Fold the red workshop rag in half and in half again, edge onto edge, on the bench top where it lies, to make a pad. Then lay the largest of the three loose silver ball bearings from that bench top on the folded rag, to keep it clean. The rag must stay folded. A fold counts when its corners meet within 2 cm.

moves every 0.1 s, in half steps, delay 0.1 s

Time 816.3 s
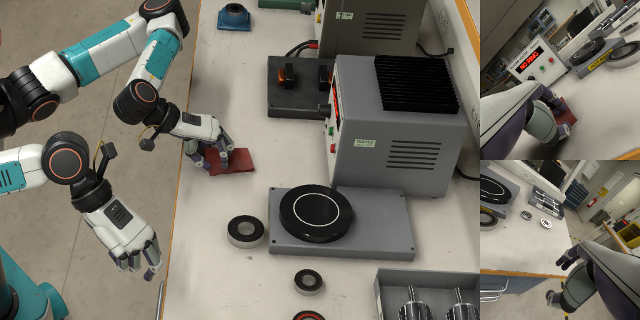C541 R467737451501600501586499448050t515515622i524580623m506580623r491531578l482532570e365705447 L499762542532595502405532494022t515469621i524433623m507433623r492468578l482468570e467725623

L503504493t500504501e505498491
L504504491
L504504489t501505501
L502504488t501506502
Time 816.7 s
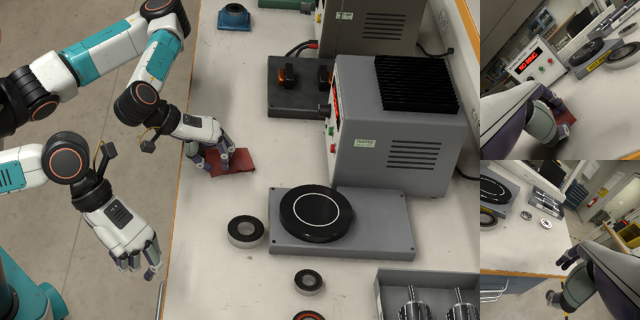C541 R467737451501600500586499448050t515515622i524580623m506580623r491531578l482532570e365705447 L499763541532595502405532494022t514469621i524433623m507433623r492468578l482468570e467725622

L502504490t502506502
Lt502507502
L501504498
Lt503507502
Lt503507502
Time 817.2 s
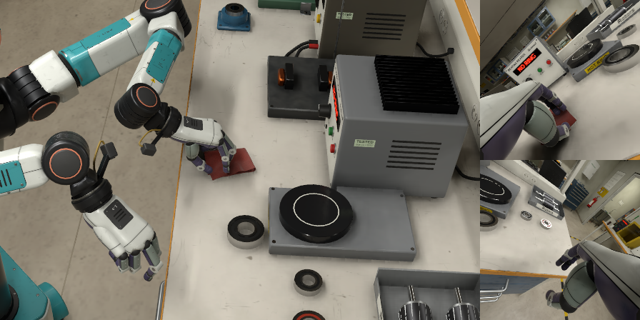C541 R467737451501600501586499448050t515515622i524580623m506580623r491531578l482532570e365705447 L500762539532595502405532494022t514470621i524433623m507433623r492468578l482468570e468722620

L500502500t503508502
L500496500
L501488503t503508502
L506482517
L513478533t500501500
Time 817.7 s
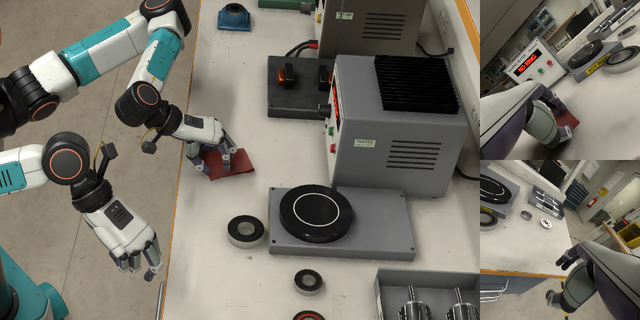C541 R467738451501600501586499448050t515515622i524580623m506580623r491531578l482532570e365705447 L500761540531595502405531494029t517477623i524433623m507433623r492468578l482468570e467722620

L524482554t498496499
L530488565t498495499
L528498560t498496499
L519504544
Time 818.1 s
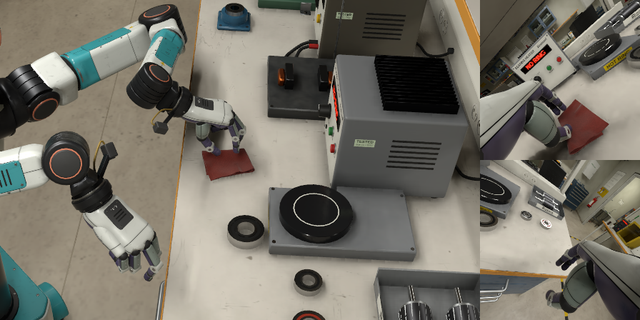C541 R467737451501600501586499448050t515515622i524580623m506580623r491531578l482532570e365705447 L506758552531595501405531494026t516474622i524433623m507433623r492468578l482468570e465736629

L508504523
Lt500499500
hold
hold
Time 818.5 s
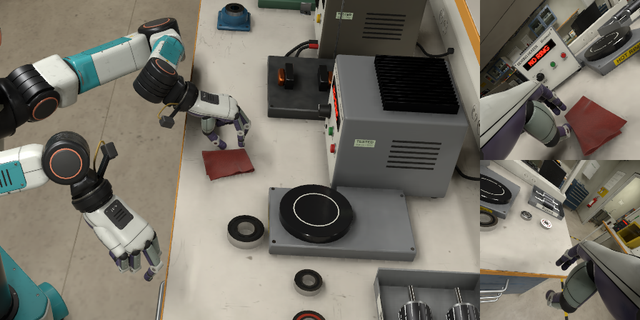C541 R467737451501600501586499448050t515515622i524580623m506580623r491531578l482532570e365705447 L508758556531595502405532494025t515472622i524433623m507433623r492468578l482468570e464746633

L487490489
L473482475
L466484465
L465496467
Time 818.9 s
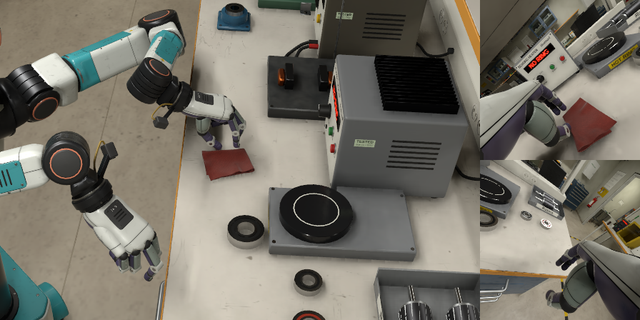C541 R467737451501600501586499448050t515515622i524580623m506580623r491531578l482532570e365705447 L504756552532595502405532494024t515472622i524433623m507433623r492468578l482468570e464740631

L476506478
L487512490
L494512500
L496508505
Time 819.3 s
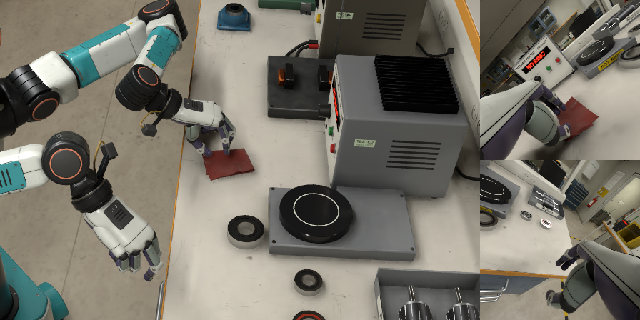C541 R467738451501600500586499448050t515515622i524580623m506580623r491531578l482532570e365705447 L499758548532595502405532494024t515472622i524433623m507433623r492468578l482468570e465731628

L497504507
L496502509
L496502511
L496500511
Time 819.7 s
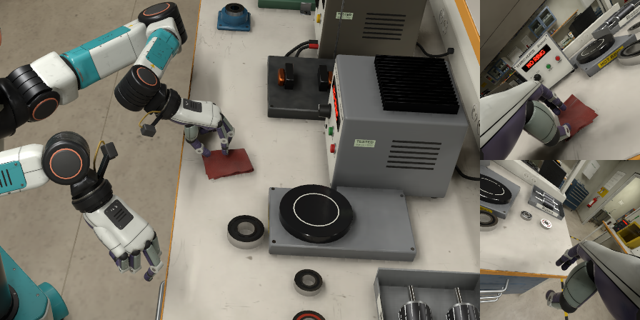C541 R467738451501600501586499448050t515515622i524580623m506580623r491531578l482532570e365705447 L499759550532595502405532494024t515472622i524433623m507433623r492468578l482468570e465734629

L496500509
L498498506
hold
hold
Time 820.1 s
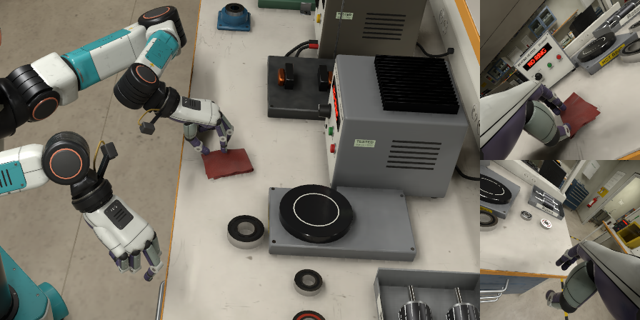C541 R467737451501600501586499448050t515515622i524580623m506580623r491531578l482532570e365705447 L498759551532595502405532494024t515472622i524433623m507433623r492468578l482468570e465738630

hold
L498490499
L498480493
L499484476
L501496458
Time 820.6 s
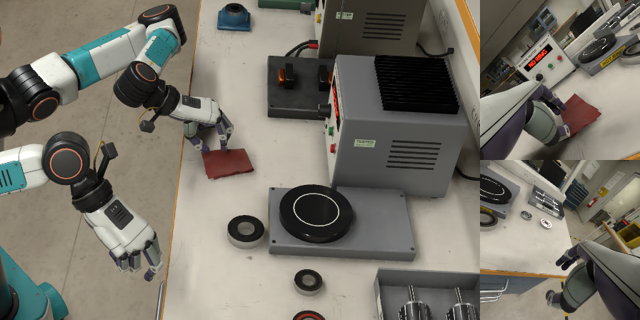C541 R467738451501600501586499448050t515515622i524580623m506580623r491531578l482532570e365705447 L498757551531595502405531494024t515472622i524433623m507433623r492468578l482468570e465735630

L501510453
L498520461e512462464
L499524476
L502522490
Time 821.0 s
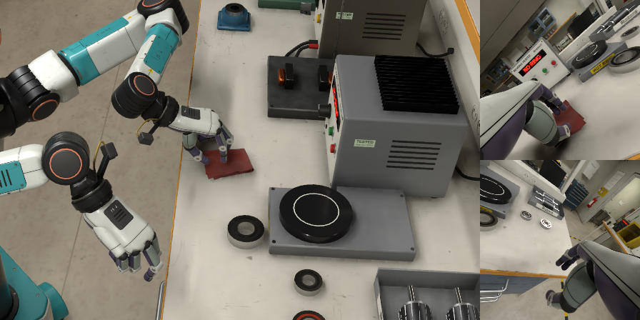C541 R467737451501600500586499448050t515515622i524580623m506580623r491531578l482532570e365705447 L498759542532595502405532494024t515472622i524433623m507433623r492468578l482468570e466723622

L501514498
L500508500
L501506498
L503504497
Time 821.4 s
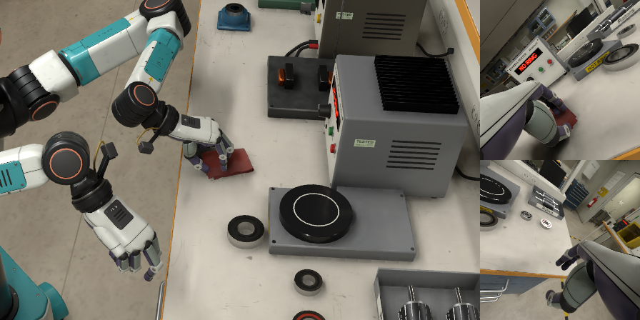C541 R467737451501600500586499448050t515515622i524580623m506580623r491531578l482532570e365705447 L499762540532595502405532494024t515471622i524433623m507433623r492468578l482468570e467722621

L505502493
L507502492
L508502490t501503501
L508502490
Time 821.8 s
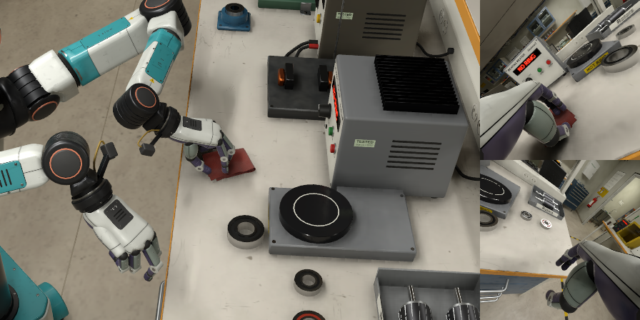C541 R467738451501600501586499448050t515515622i524580623m506580623r491531578l482532570e365705447 L500763539531595502405531494022t514470621i524433623m507433623r492468578l482468570e468721619

L505502491t502503501
L504502495t502504501
hold
hold
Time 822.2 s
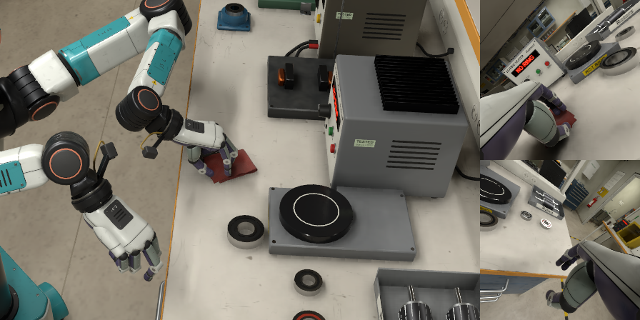C541 R467737451501600501586499448050t515515622i524580623m506580623r491531578l482532570e365705447 L501762537531595502405531494023t514470622i524433623m507433623r492468578l482468570e468720617

Lt502504501
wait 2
L499496502t502505501
L499486502
L502476507
L501472513t499499500
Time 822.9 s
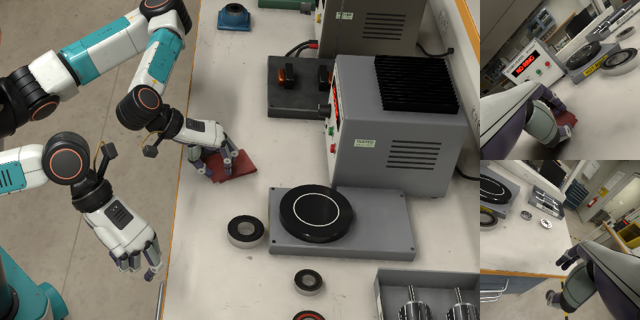C541 R467738451501600501586499448050t515515622i524580623m506580623r491531578l482532570e365705447 L501761537531595502405531494027t516474622i524433623m507433623r492468578l482468570e468719618

L501476524t499497499
L500484532
L499492530t499498500
L499496519
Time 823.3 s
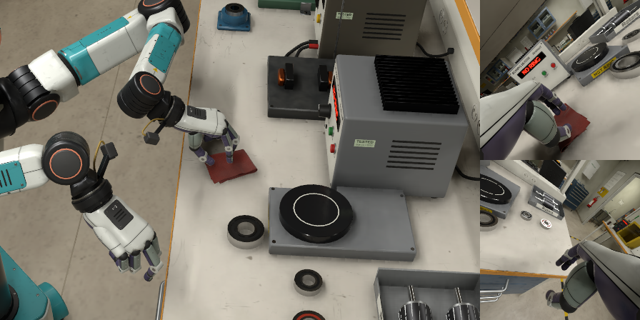C541 R467737451501600501586499448050t515515622i524580623m506580623r491531578l482532570e365705447 L501757542531595502405531494025t516473622i524433623m507433623r492468578l482468570e466723623

L501498509
hold
hold
hold
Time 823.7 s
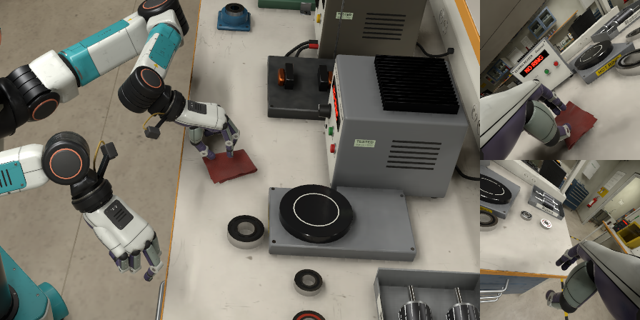C541 R467737451501600501586499448050t515515622i524580623m506580623r491531578l482532570e365705447 L502756544531595502405532494024t515472622i524433623m507433623r492468578l482468570e466726625

L496506505
L494514510
L494518510
L496518505
L497512501
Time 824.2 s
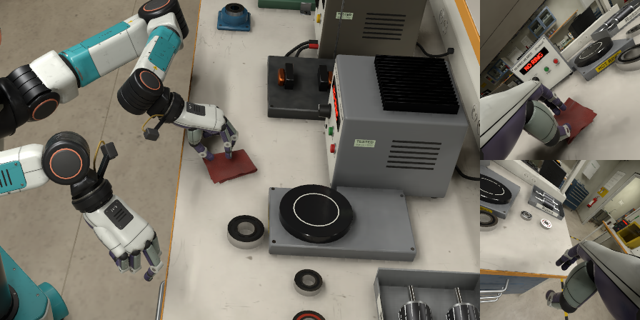C541 R467737451501600501586499448050t515515622i524580623m506580623r491531578l482532570e365705447 L501759546532595502405532494024t515472622i524433623m507433623r492468578l482468570e466729626

L501508498
L501504496
L502500494
L503498493
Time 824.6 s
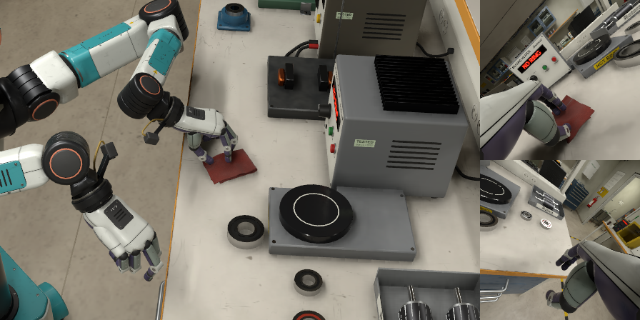C541 R467737451501600501586499448050t515515622i524580623m506580623r491531578l482532570e365705447 L501761546532595502405532494024t515472622i524433623m507433623r492468578l482468570e466730626

L505498493
L504500495
hold
hold
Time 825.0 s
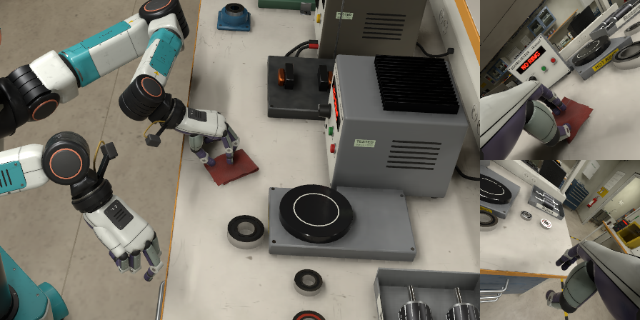C541 R467738451501600501586499448050t515515622i524580623m506580623r491531578l482532570e365705447 L502761544531595502405532494024t515472622i524433623m507433623r492468578l482468570e466728625

hold
L498490499
L499482497500502500500
L501482492500512506500
L503492486497522514500
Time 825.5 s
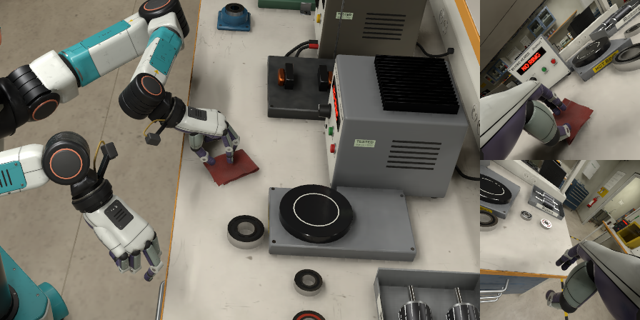C541 R467738451501600501586499448050t515515622i524580623m506580623r491531578l482532570e365705447 L502759544531595502405531494024t515472622i524433623m507433623r492468578l482468570e466727625

L505500481497530520500
L506504474498536523500
L504504474497538525500
L504508474495538524500
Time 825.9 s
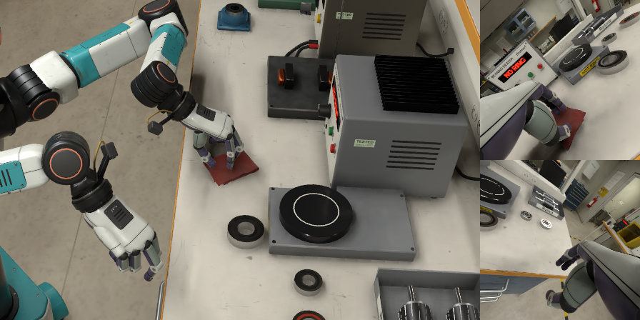C541 R467738451501600501586499448050t515515622i524580623m506580623r491531578l482532570e365705447 L502759539518598495403518515024t515472622i524433623m507433623r492468578l482468570e465731627

L505510476496536522500
L505510481497532520500
L502508488497524514500
L500506494496516509500
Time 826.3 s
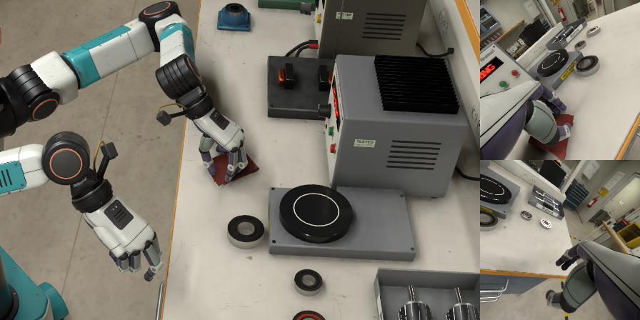C541 R467738451501600501586499448050t515515622i524580623m506580623r491531578l482532570e365705447 L503761534499600491408502540024t515472622i524433623m507433623r492468578l482468570e465733628

L501504498
hold
L500500500500500500500
hold
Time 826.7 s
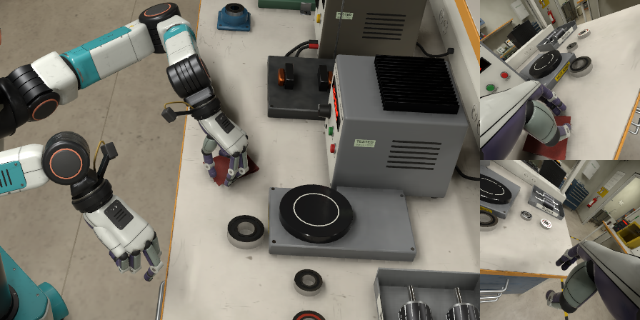C541 R467737451501600501586499448050t515515622i524580623m506580623r491531578l482532570e365705447 L503762533493599489411499546024t515472622i524433623m507433623r492468578l482468570e465734629

hold
L500502504
L502506507
L502508505
L501508503
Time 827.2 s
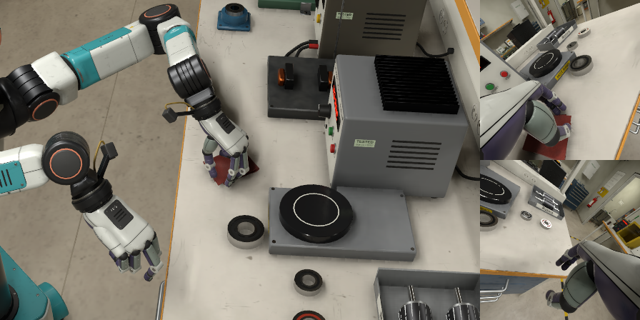C541 R467737451501600501586499448050t515515622i524580623m506580623r491531578l482532570e365705447 L503763534494599489411499546024t515472622i524433623m507433623r492468578l482468570e465735629

L500506500502500501500
hold
hold
hold
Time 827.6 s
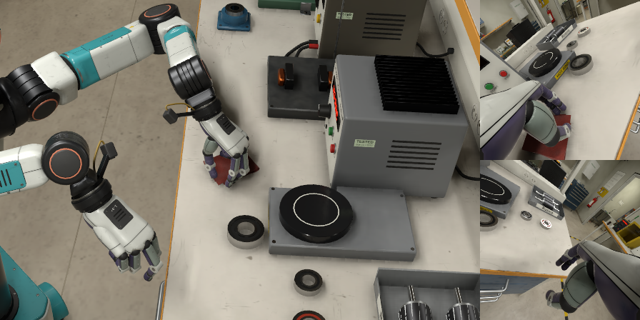C541 R467737451501600501586499448050t515515622i524580623m506580623r491531578l482532570e365705447 L503764534493599490412499547024t515472622i524433623m507433623r492468578l482468570e465735629

Lt500496500i500503500m500503500
Lt500495500i500504500m500504500
Lt500499500i500502500m499500500
Lt501491497i499504499m499503499r500501499l501500499
Lt501483494i499507498m499508497r500501496l501501496
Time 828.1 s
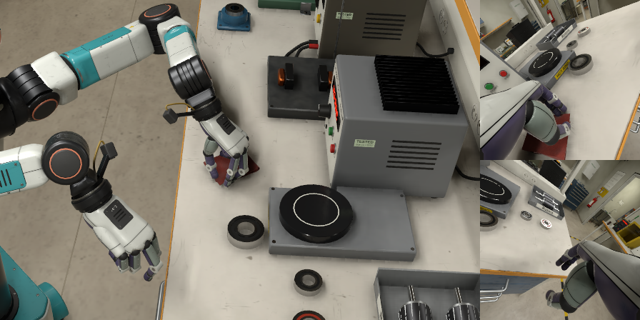C541 R467737451501600501586499448050t515515622i524580623m506580623r491531578l482532570e365705447 L503764534493599490412499547019t515470622i524436623m506435623r492468578l482468570e465735629

Lt502479492i498510497m500511496l502501496
Lt501486494i499507498m500508497r500501496l502501496
Lt501493497r500501496l502500496
Lt501494498i500504499m500503499r500501496l501501496
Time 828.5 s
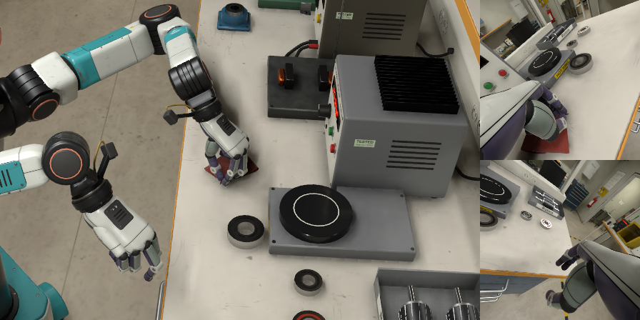C541 R467737451501600501586499448050t515515622i524580623m506580623r491531578l482532570e365705447 L503764534493599490411499546000t516456617i523442621m506442620r492470574l483469566e465736629

Lt500496499i500504500m500503500r500501496l501501496
Lt500499500i500502500m500501500r500501496l501501496
L500498500t499505502i500499500m500498501r500501496
L500496500t499504502i500501500m500499501r500500496l500499499
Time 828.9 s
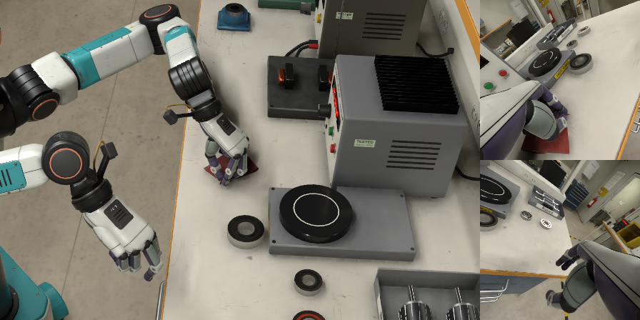C541 R467737451501600500586499448050t515515622i524580623m506580623r491531578l482532570e365705447 L503764534493599490411499546000t516456618i523442622m506442621r492471569l484470560e465736629

L497492501t499505502i500499500m500498501r499500498l500499501
L497492501t499510502i500493501m500493501r499500503l500499504
L500494500t499517502i500485501m500486501r500500506l500499509
L500496500t500518502i500485501m500486501r500498508l500499506
